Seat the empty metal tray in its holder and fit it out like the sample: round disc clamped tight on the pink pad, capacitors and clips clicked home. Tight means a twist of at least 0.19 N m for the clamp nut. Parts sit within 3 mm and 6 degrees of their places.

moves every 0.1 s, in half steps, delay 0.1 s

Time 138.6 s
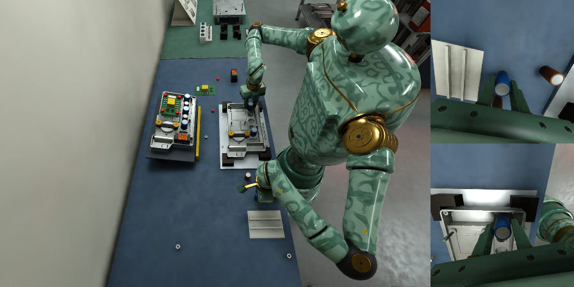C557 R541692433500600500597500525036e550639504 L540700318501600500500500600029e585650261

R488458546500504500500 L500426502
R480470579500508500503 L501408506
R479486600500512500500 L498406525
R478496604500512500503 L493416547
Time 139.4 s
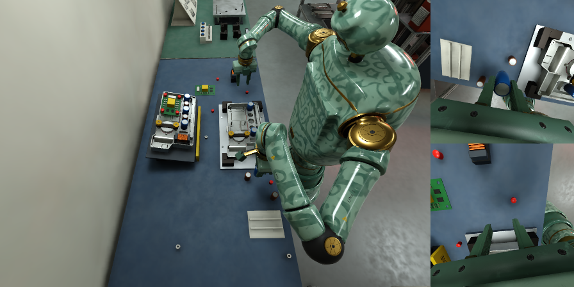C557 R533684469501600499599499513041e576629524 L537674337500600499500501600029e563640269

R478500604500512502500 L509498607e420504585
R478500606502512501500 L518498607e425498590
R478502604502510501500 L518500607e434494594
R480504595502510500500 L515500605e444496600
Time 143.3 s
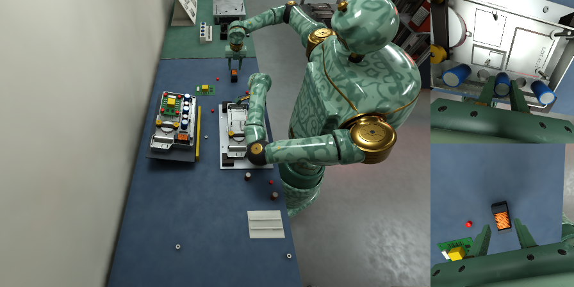C557 R525689505500600501600500499047e592627529 L542694412500600500500500600029e536655342

hold
R502520500
R502540500498500500500
R502542500
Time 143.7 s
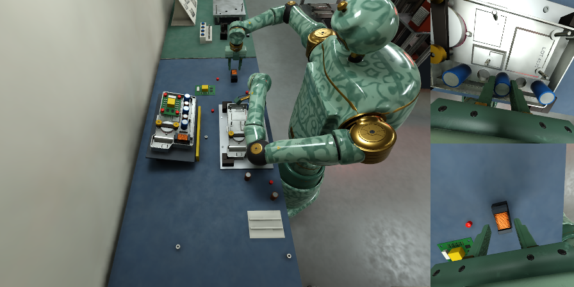C557 R526691505500600501600500500047e592627529 L542694412500600500500500600029e536655342

R502534501500500500493
R500522502
R500510500
hold
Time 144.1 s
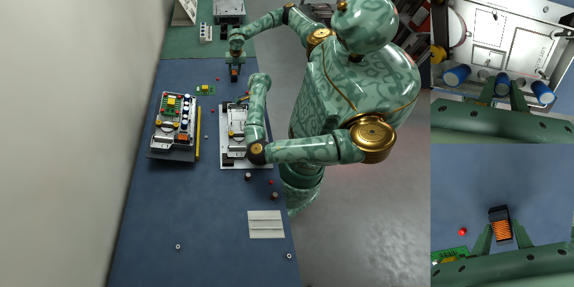C557 R526698505500600500600500500040e591629529 L542694412500600500500500600029e536655342

hold
R500500500500500500478 L500500500500500500514
L500500500500500500508
hold
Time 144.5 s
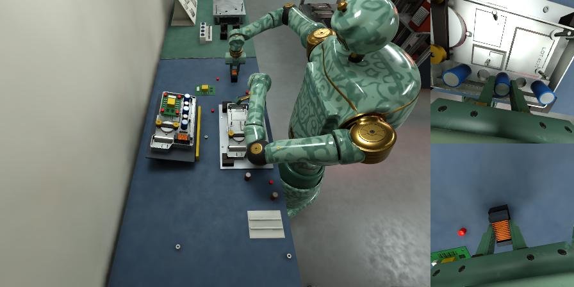C557 R526699505500600500600500500027e591629529 L542694412500600500500500600029e536655342

hold
R502496500 L500496498
R500476500500500500490 L499476496
R500450500 L500454492500502500500e486464495
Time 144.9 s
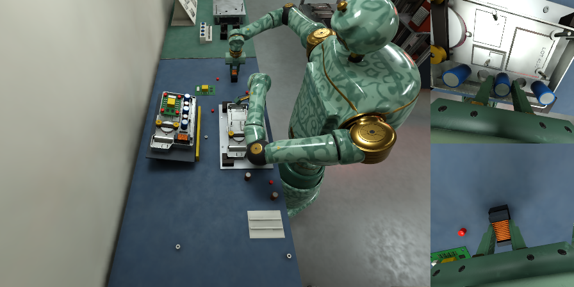C557 R526699505500600500600500500026e591629529 L542694412500600500500500600037e536655342

R500420498 L497442470500508500500e482458478
R501398494 L491444447500518500500e483462455
R500398475500494500500 L486460423500528500500e489478431
R503416454500486500500 L483478405498534500500e499494412
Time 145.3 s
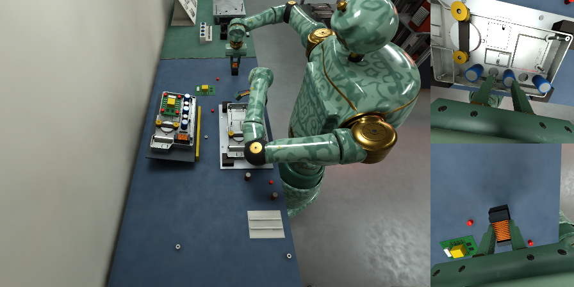C557 R526683505500600500600500499026e593626530 L541683406500600500507500600037e532646336

R507448426500474500500 L481488396498536500500e507494400
R510474405500466500500 L481490394500536498500e513488394
R513490392500462500500 L481488394500536498500e522484394
R513494390498462500500 L481488394498536500500e529486396
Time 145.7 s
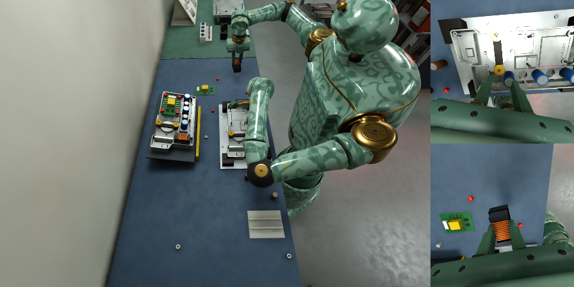C557 R527672490500600500599500517026e587625528 L537679385500600501533499594037e534645315

R515496390498462500500 L482488393498536500500e538492400
R515496390498462500500 L481490394498536499500e546490400
R514496388500462500500 L480490392498536499500e554486407
R514496388500462498500 L480488392498536500500e559484412
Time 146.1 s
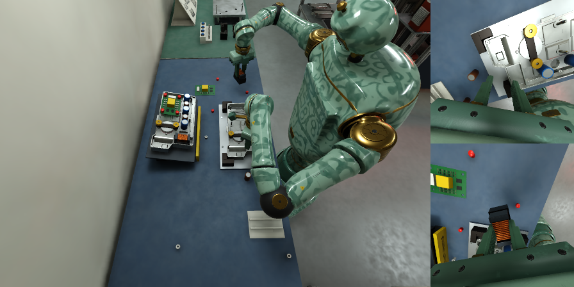C557 R530672466500600500590500544026e573626523 L532676362500600501557500582037e542643293

R513496390498464499500 L482488393500536500500e563490421
R513496390498464500500e416498432 L481490396500536498500e565490429
R515498390498462500500e417496421 L482492401498536500500e564488439
R515498390498462500500 L486496415498532500500
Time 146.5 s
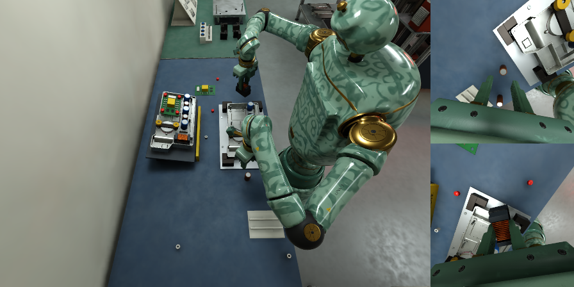C557 R532671442500600500574500567026e554626510 L528674339500600501577499563037e556640275

R515496390498462500500 L490512443498520500500
R513496390498462500500 L494528468498508500500
R513498390498462500500 L499522486
R513496390498462500500
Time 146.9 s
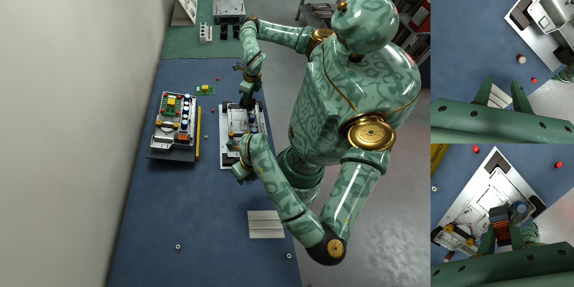C557 R535671418500600500552500586026e538626490 L525676325500600500587500550037e565642268

R515496390498462500500
R515498390498462500500
R513498392498464500500
R512502398498464500500
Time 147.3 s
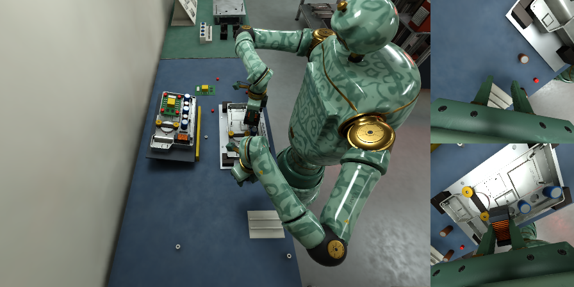C557 R537672395501600500525500597026e530624466 L525677325500600500587500550037e565642268

R510518415499470502500
R509536434499478502500
R505548462498486500500
R504546483
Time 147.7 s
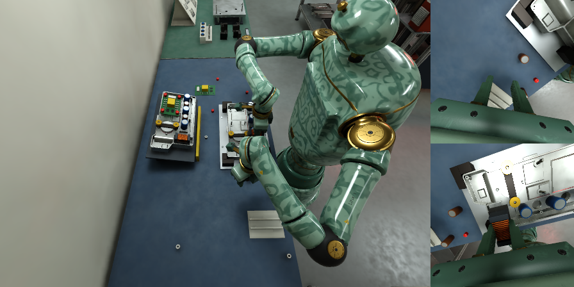C557 R539676376500600501503499600026e529624447 L525677325500600500587500550037e565642268

R503528495
R502508500
hold
hold
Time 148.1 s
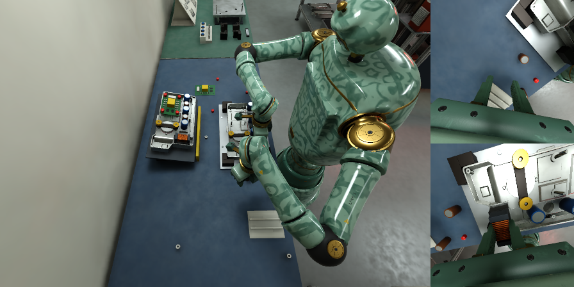C557 R540683374500600500501500600026e530629445 L525677325500600500587500550037e565642268

R500498500
R500500500
R502504500
R502506500
R502506500
